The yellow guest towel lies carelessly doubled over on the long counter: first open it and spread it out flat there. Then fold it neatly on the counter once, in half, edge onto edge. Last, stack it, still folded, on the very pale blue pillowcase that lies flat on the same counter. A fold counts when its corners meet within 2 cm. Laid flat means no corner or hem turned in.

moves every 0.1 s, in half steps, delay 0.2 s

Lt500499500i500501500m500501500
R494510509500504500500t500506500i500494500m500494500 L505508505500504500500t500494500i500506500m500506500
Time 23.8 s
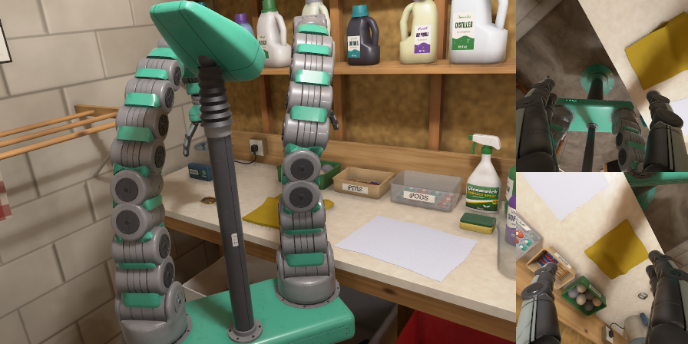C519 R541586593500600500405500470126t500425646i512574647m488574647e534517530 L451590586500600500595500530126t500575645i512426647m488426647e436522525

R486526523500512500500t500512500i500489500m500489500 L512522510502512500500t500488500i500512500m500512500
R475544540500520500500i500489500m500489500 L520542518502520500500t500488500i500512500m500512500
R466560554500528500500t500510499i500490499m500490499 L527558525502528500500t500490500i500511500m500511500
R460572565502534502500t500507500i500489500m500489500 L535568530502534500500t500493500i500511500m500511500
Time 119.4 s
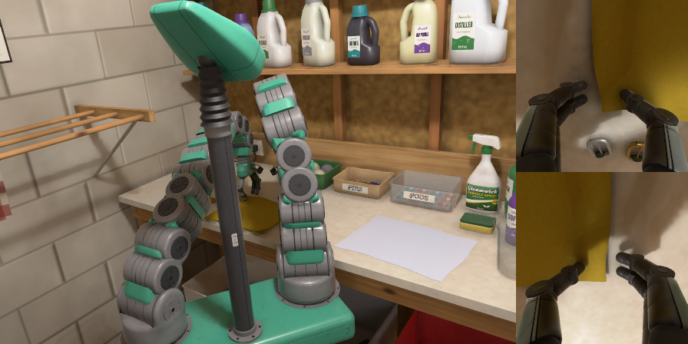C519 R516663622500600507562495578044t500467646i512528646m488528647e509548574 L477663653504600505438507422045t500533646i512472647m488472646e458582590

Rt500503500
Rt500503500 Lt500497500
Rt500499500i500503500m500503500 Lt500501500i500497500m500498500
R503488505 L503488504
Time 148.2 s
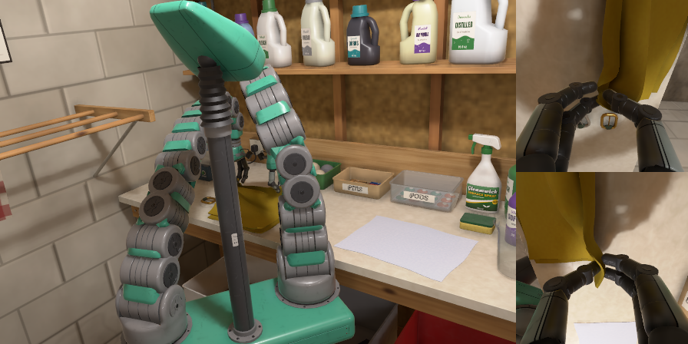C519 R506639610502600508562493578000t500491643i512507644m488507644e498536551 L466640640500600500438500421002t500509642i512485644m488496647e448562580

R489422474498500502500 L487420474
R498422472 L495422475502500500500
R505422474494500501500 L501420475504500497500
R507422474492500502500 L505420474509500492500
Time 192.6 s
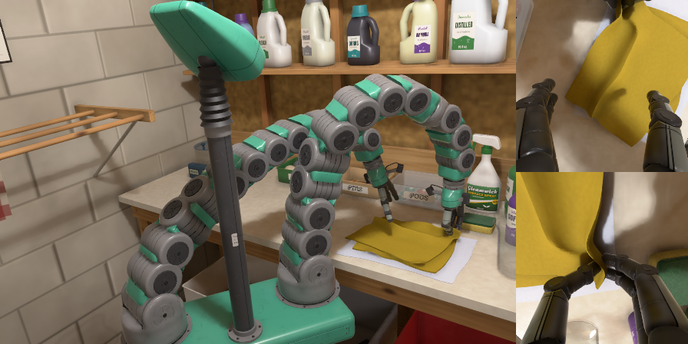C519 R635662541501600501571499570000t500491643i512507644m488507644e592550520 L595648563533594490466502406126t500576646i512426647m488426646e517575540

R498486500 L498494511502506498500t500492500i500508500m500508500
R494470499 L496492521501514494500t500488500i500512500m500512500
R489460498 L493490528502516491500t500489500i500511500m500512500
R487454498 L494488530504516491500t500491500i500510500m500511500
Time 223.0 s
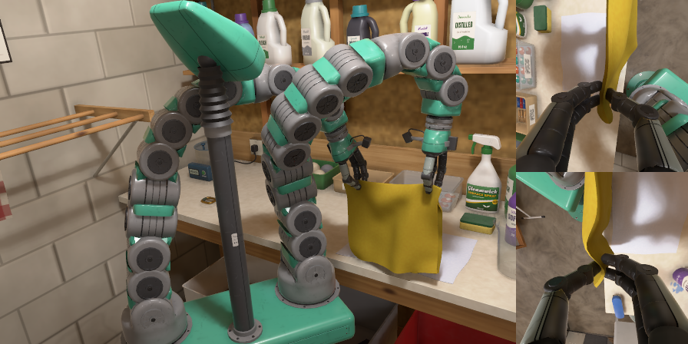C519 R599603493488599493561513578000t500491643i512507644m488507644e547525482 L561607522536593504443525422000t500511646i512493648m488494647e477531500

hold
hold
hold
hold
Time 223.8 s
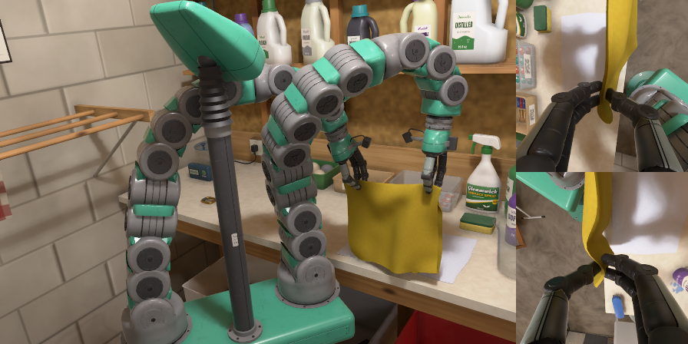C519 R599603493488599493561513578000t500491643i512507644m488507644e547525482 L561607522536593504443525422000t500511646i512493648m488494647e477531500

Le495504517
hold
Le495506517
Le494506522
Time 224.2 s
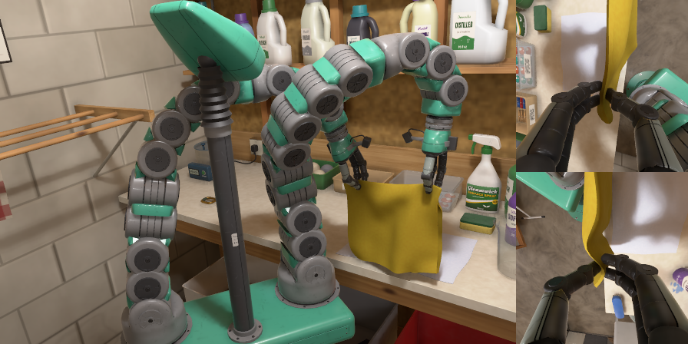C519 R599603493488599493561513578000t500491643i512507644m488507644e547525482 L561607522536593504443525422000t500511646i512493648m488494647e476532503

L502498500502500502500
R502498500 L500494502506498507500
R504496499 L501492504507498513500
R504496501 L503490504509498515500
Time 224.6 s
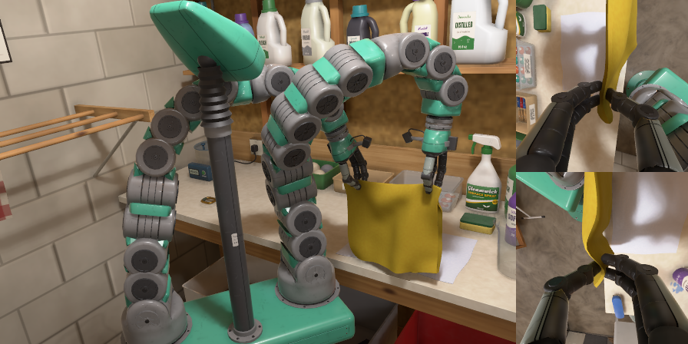C519 R599603493488599493561513578000t500491643i512507644m488507644e547525482 L561607523533594506443525422000t500511646i512493648m488494647e476532504

R504498501 L500492502509498516500
R502498502 L500494502509498513500
R502498500 L500496502506498507500
L500498502503500504500t500467479
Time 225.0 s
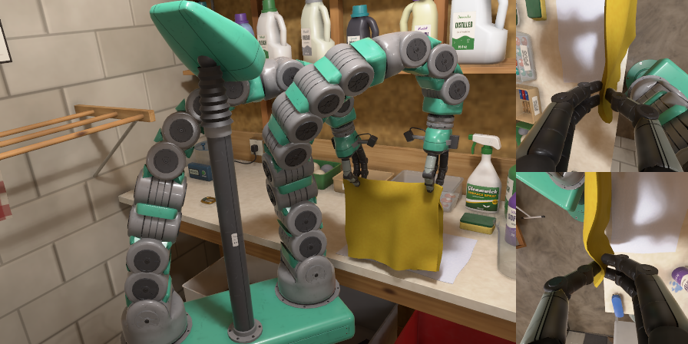C519 R600602493488599493561513578000t500491643i512507644m488507644e548525483 L561605523523597512441524423000t500511646i512493648m488494647e483532499

L500500500
hold
hold
hold
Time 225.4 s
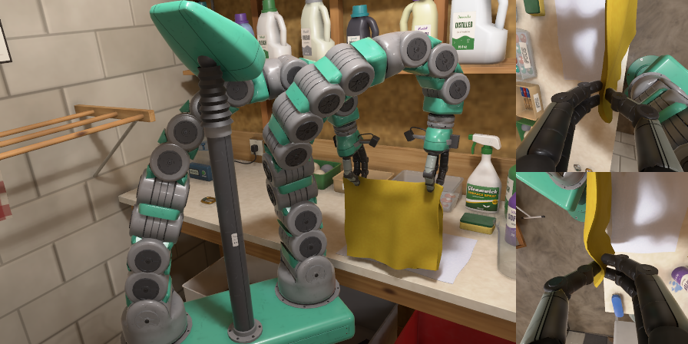C519 R600602493488599493561513578000t500491643i512507644m488507644e548525482 L561605524522597513441524423000t500511646i512493648m488494647e484532499

hold
hold
hold
hold
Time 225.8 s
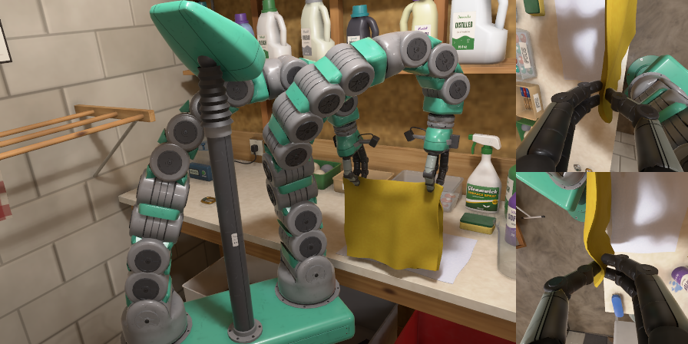C519 R600602493488599493561513578000t500491643i512507644m488507644e548525482 L561605523522597513441524423000t500511646i512493648m488494647e484532499

hold
hold
hold
hold
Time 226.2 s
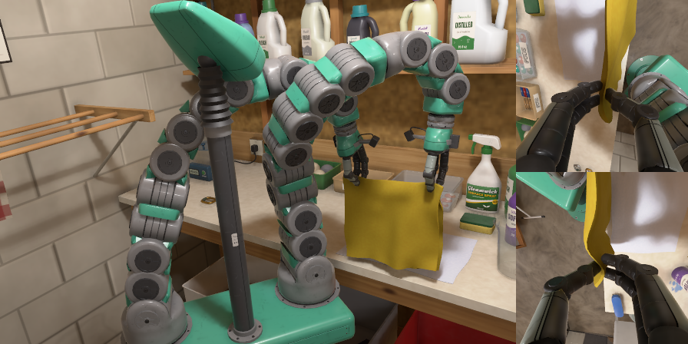C519 R600602493488599493561513578000t500491643i512507644m488507644e548525482 L561605523522597513441524423000t500511646i512493648m488494647e484532499

hold
hold
R500504500500506500500 L500504500495500495500
R500510500498514500500 L498508502491502487500
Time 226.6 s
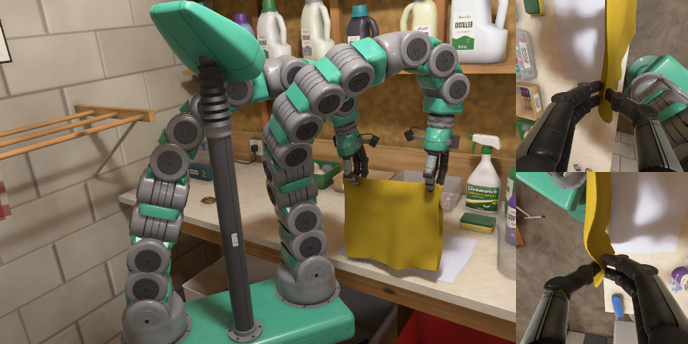C519 R600602493488599493561513578000t500491643i512507644m488507644e548525482 L561605523522597513441524423000t500511646i512493648m488494647e484532499

R500520502498518498500 L497516507488502482500
R504528507498516498500 L498524511486502482500
R511534514500512498500 L504532520489502488500
R521536522503506495500 L514536528
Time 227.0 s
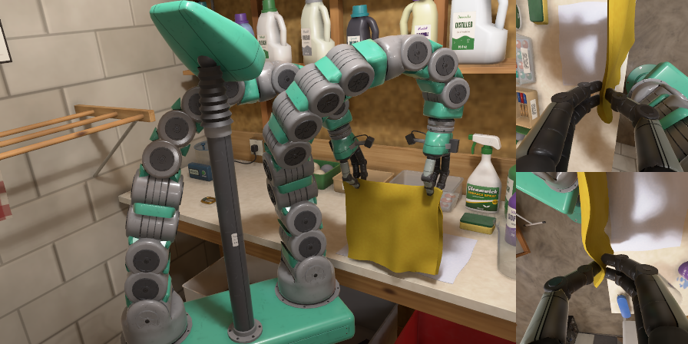C519 R600607494487599493570514570000t500491643i512507644m488507644e549526484 L561608525532594505443524422000t500511646i512493648m488494647e477533506

R528532535505502495500i500482491 L528530537
R533524544507500494500 L533524544
R539518551507500494500 L539522551498500500500
R541518551505500495500e535504532 L541522553
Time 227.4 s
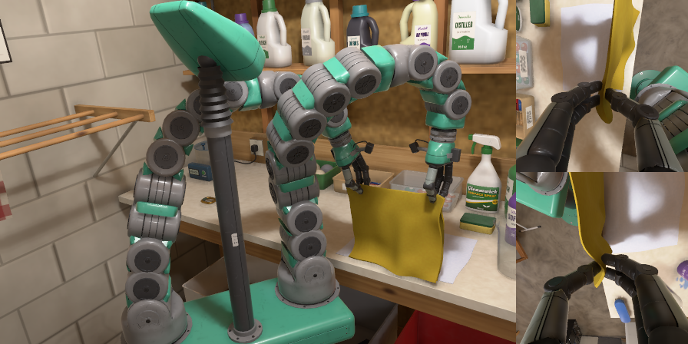C519 R606614501490599496572510569000t500491643i512507644m488507644e554528487 L566615532534594503443523421000t500511646i512493648m488494647e482538513

R539532551505500495500m500480490 L540530549498500500500
R538548547505500495500 L535548542
R533558542 L530554537500500500500
R530562539504500497500 L527562533
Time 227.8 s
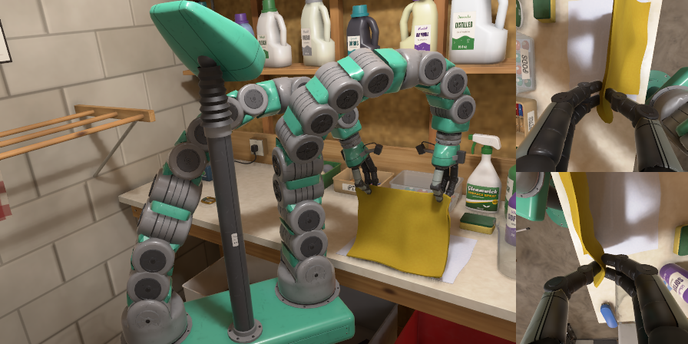C519 R615621512493600500572506569000t500491643i512506644m488507645e563530493 L574622543533594500442521421000t500511646i512493648m488494647e493547520

R530562539i500482491 L528562535504500497500
R533562540 L530562537505500495500
R533562540500500498500 L530564539507500494500e522548520
R533562540498500498500 L528562537509498494500e520548518
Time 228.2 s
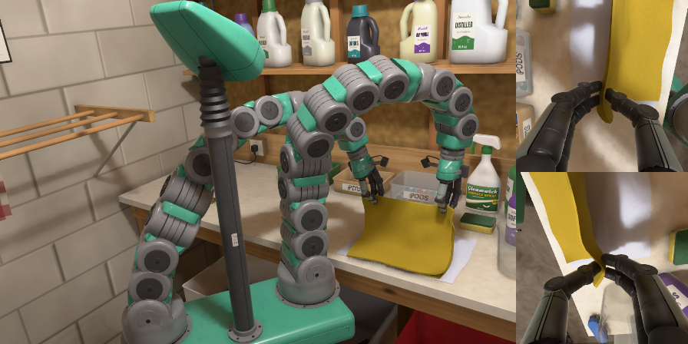C519 R622635521493600501572505569000t500491643i512506644m488507645e574536500 L581635551534594502442522422000t500511646i512493648m488494647e501556525

R530560537498498500500 L529556533
R525556532498498502500 L527552531
R524552530498500500500 L524552530502500498500
R524552528496500501500 L522546528
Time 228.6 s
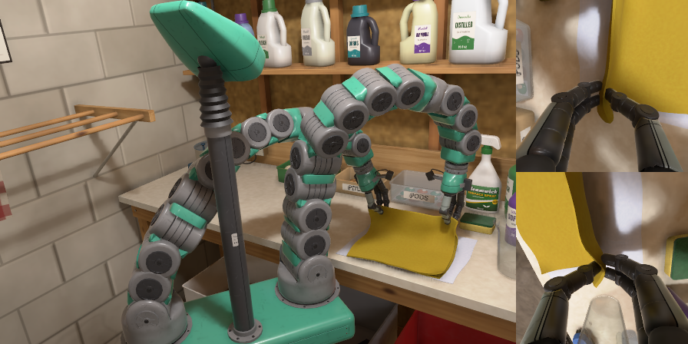C519 R628648529491600499572507569000t500491643i512506644m488507645e586543509 L587648559536593505443526422000t500511646i512493648m488494647e507567529

R517544523 L517540523
R514534520498500500500 L514536518
R513530516 L511530516
R513528514 L511524514
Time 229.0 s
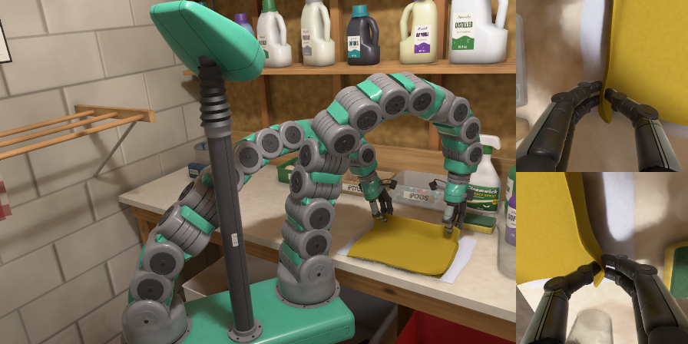C519 R632658535490599496572510569000t500491643i512506644m488507645e594549516 L591658565536593505443526422000t500511646i512493648m488494647e513575531

R508516509 L508514509
hold
hold
hold
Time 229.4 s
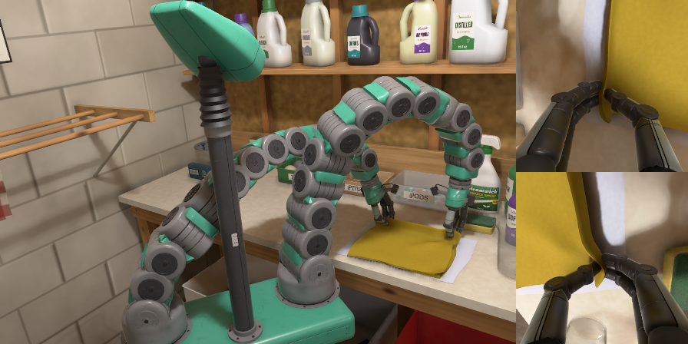C519 R634662537490599496572510569000t500491643i512506644m488507645e597551518 L593661567537593505443527422000t500511646i512493648m488494647e515578532

R503498504502500498500m500481490 L503498504t500468480i500528484m500525485
R506494507504500497500t500514491i500493496m500491495 L506496507502500498500t500479487i500516490m500514491
R506492507504500497500t500492500i500512502m500511501 L506496509504500497500t500503497i500493497m500492498
R506494507505500497500t500476502i500526503m500525502 L506496509t500520500i500478499m500477500
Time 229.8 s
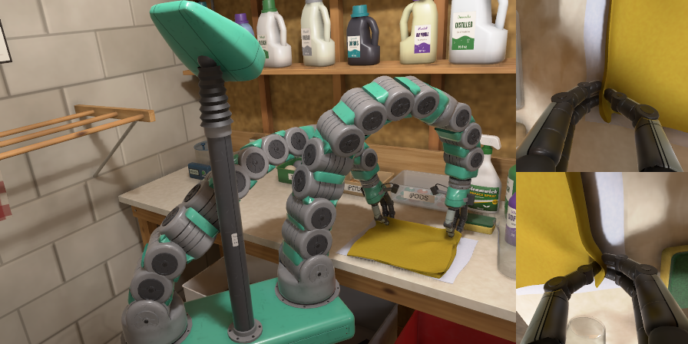C519 R634661537491600497572508569000t500491643i512506644m488508645e597551518 L593660567537593506444528422000t500511646i512493648m488494647e515578532

R506494507505500497500t500472503i500529503m500527502 L508496509502498498500t500524501i500475499m500474500
R506494507505502497500t500478502 L507496507504498497500t500523501i500477500m500477500
R506494507505502495500t500491500i500509500m500509500 L505494505t500510500i500489500m500490500
R503494505505500495500t500498500 L506494507502500498500t500502500i500497500
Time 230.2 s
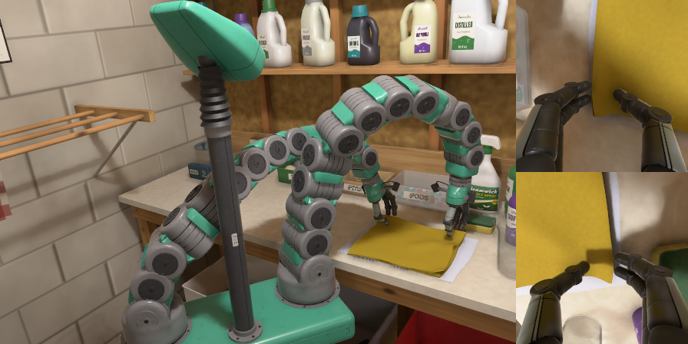C519 R636659539494600501572504569048t500466646i512532647m488532647e596550516 L595659569539592508445530422044t500531645i512471647m488470647e516578532

R504494507 L506496509502500498500m500501500
R506494507504500497500 L506496509504500497500m500501500
R506496507505500497500 L506494507i500501500e501492504
R506494507505500497500 L507492507502500498500
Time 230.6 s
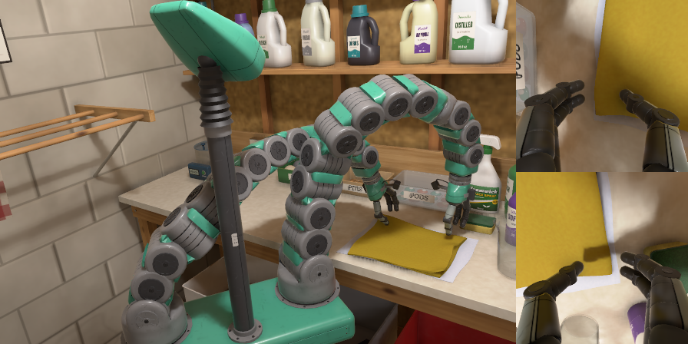C519 R637658541497600504572499569052t500464646i512534646m488534646e595549515 L596658571540591510445532423049t500534645i512467647m488467646e516579532

R508492509504500497500 L508492509
R508490509 L506490509
hold
L502496502
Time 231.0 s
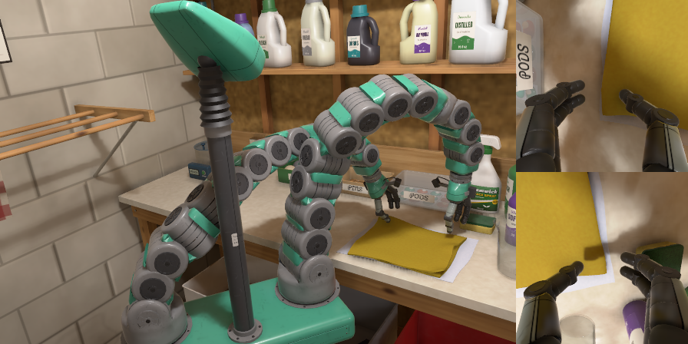C519 R638656543499600507572496569052t500464646i512534646m488534646e594549514 L598656573541591510445533423049t500533645i512468647m488468646e517578533

hold
hold
R493484487502498498500 L487480507502500502500
R484470471504496497500 L472458512503500504500
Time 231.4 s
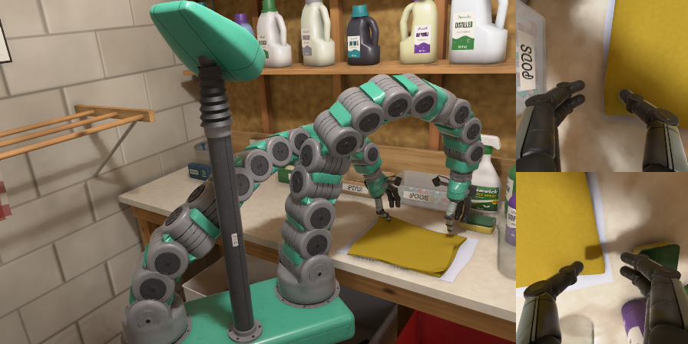C519 R638656543499600507572496569052t500464646i512534646m488534646e594549514 L598656573541591510445533423049t500533645i512468647m488468646e517578533

R472470451503496495500 L453440520501498506500
R458478433502496491500 L438436529500498508500
R454488422502496491500 L429438535498500511500
R455494417503498493500 L422442540498500513500
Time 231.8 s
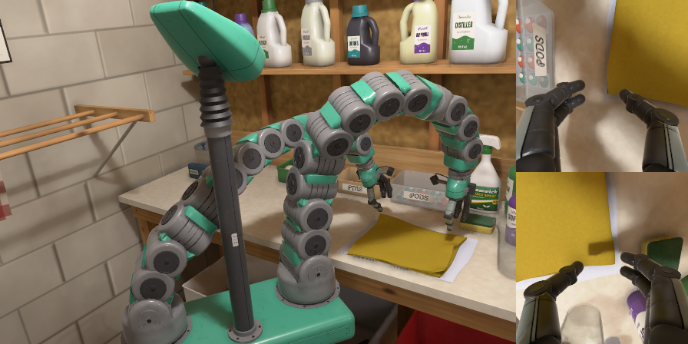C519 R633650532504600509570491571052t500464646i512534646m488534646e584544503 L588644577537592512445532423049t500533645i512468647m488468646e510569535

R455502417502498498500 L417448543498500513500
R457502419502496498500 L415456546498500513500
R458506421502496498500 L412462548498500513500
R462508424500498498500 L412466550497500515500
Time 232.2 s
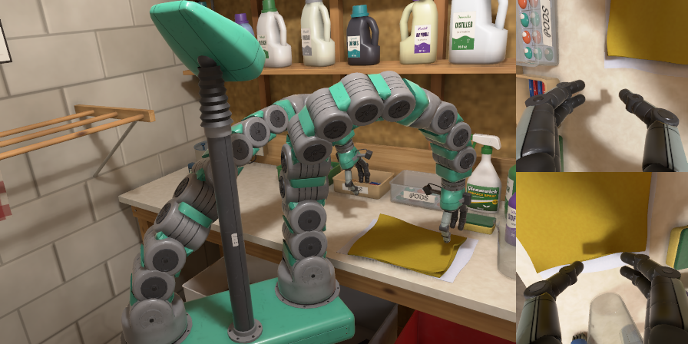C519 R623650514508599512567486572052t500464646i512534646m488534646e570543486 L570633587530595511443527423049t500533645i512468647m488468646e500561540

R468514441 L412474550497500515500
R478522460 L416484548496500513500
R487528476 L433492540496500511500
R494528489 L453498528498500509500
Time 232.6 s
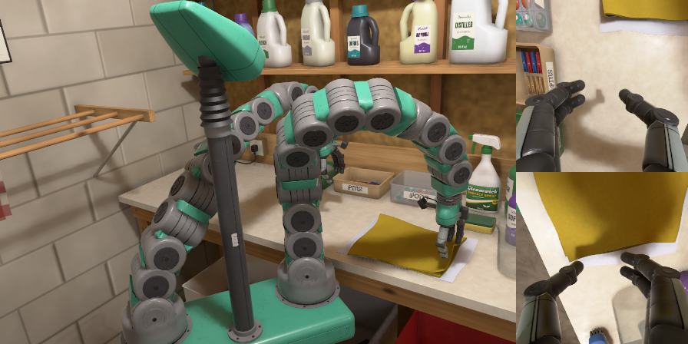C519 R616654501509599512567485573052t500464646i512534646m488534646e562546476 L550627597521597509441520422049t500533645i512468647m488468646e491557546

R499526496 L475500515
R502524498
R500522500
R498520500
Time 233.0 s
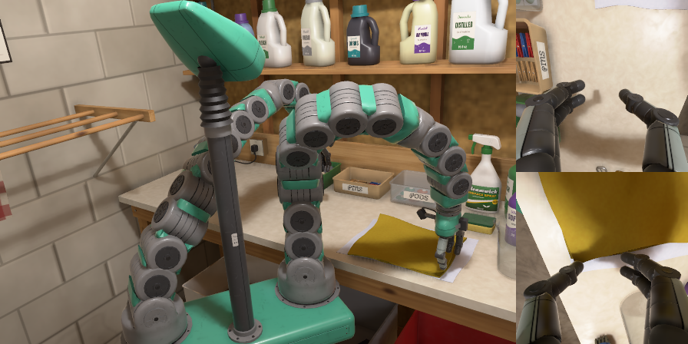C519 R615659500509599512567485573052t500464646i512534646m488534646e564548475 L544627601518598508440517422049t500533645i512468647m488468646e489557549

R498514500
hold
hold
hold
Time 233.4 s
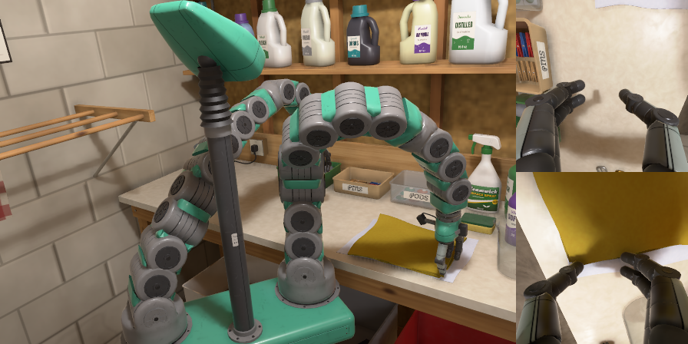C519 R615662500509599512567485573052t500465646i512534646m488534646e566549476 L544627601518598508440517422049t500533645i512468647m488468646e489557549

R500484500
R500468500
R498458502
R499454506
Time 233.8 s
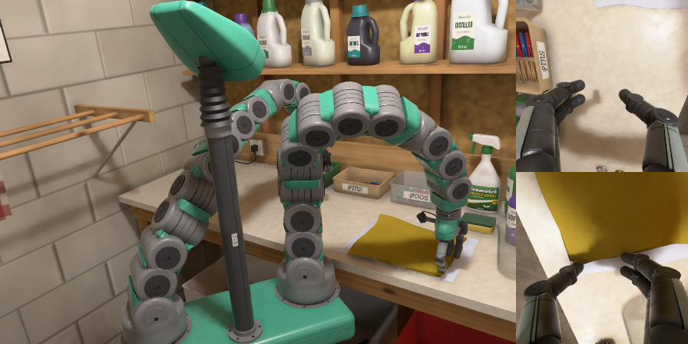C519 R615659500509599512567485573052t500465646i512534646m488534646e564548476 L544627601518598508440517422049t500533645i512468647m488468646e489557549

R504454509
R502462512
R502478510
hold
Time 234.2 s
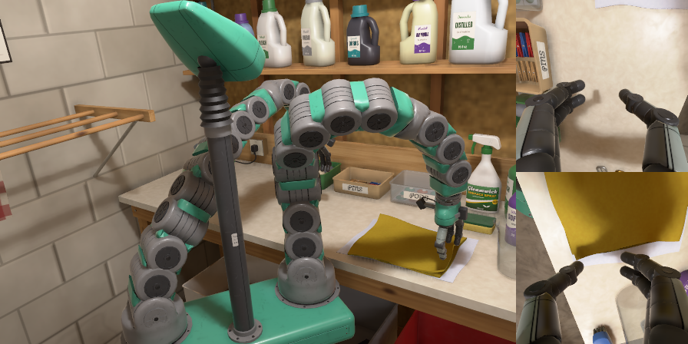C519 R615649501509599512567485573052t500465646i512534646m488534646e560544476 L544627601518598508440517422049t500533645i512468647m488468646e489557549

hold
hold
R498496523496498503500t500503500i500497500m500497500 L500506492498502498500
R497490547493496507500t500505500i500495500m500495500 L502512479495504495500
